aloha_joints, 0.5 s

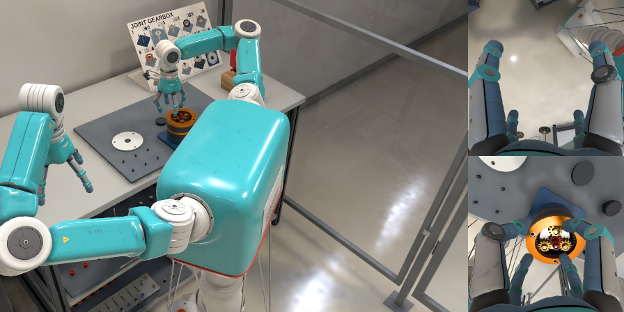R joints 75 93 -64 127 -76 88 5, 347 -362 1010, -1 -1 -100, -70 -72 2, 61, tips 0 -38 124, 37 0 124, 0 36 124, -36 0 124. L joints 97 76 -46 115 -54 115 -16, 320 270 1205, 0 0 -100, 0 -100 0, 126, tips 0 73 123, 73 0 123, 0 -73 123, -73 0 123. Torso joints 431. Base. Camera -266 888 1947, 21 -74 -64, -94 -33 6
[1.698, 1.321, -0.798, 2.016, -0.941, 2.005, -0.284, 1.00, 0.000, 0.073, 0.123, 0.073, 0.000, 0.123, 0.000, -0.073, 0.123, -0.073, 0.000, 0.123, 1.308, 1.630, -1.123, 2.213, -1.331, 1.528, 0.093, 0.49, 0.000, -0.038, 0.124, 0.037, 0.000, 0.124, 0.000, 0.036, 0.124, -0.036, 0.000, 0.124, 0.431, 0.000, 0.000, 0.000]

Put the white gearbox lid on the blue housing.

[1.697, 1.320, -0.799, 2.016, -0.942, 2.005, -0.285, 1.00, 0.000, 0.073, 0.123, 0.073, 0.000, 0.123, 0.000, -0.073, 0.123, -0.073, 0.000, 0.123, 1.428, 1.231, -1.182, 1.831, -1.415, 1.609, 0.179, 1.00, 0.000, -0.070, 0.123, 0.070, 0.000, 0.123, 0.000, 0.070, 0.123, -0.070, 0.000, 0.123, 0.431, 0.000, 0.000, 0.000]
